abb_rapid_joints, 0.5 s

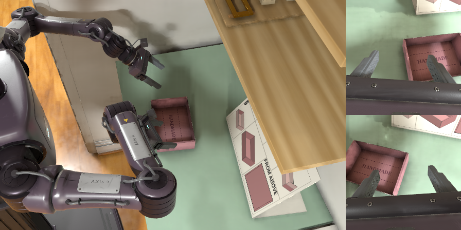R joints 90 27 -103 122 -75 -56 -4, 486 -43 161, 74 9 -67, 12 -99 0, 90. L joints 24 65 -31 117 -45 -25 -98, 553 211 163, 66 -34 -67, -45 -89 0, 90. Torso joints 760. Base. Camera 260 -675 1215, 21 54 -81, 93 -36 1
T_ROB_R: MoveAbsJ [89.9,27.4,-103.5,122.4,-75.3,-55.7,-4.5], vmax, fine, tool0;
T_ROB_R: g_MoveTo 89.6;
T_ROB_L: MoveAbsJ [24.5,64.8,-31.0,117.4,-44.8,-24.6,-98.5], vmax, fine, tool0;
T_ROB_L: g_MoveTo 89.6;
Set_torso [759.6];
Set_base [0.0,0.0,0.0];

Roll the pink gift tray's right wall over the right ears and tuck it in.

T_ROB_R: MoveAbsJ [89.8,27.3,-103.4,122.8,-75.9,-55.7,-3.8], vmax, fine, tool0;
T_ROB_L: MoveAbsJ [24.4,64.9,-31.0,117.7,-44.8,-24.8,-98.3], vmax, fine, tool0;
Set_base [-0.1,-0.1,0.0];
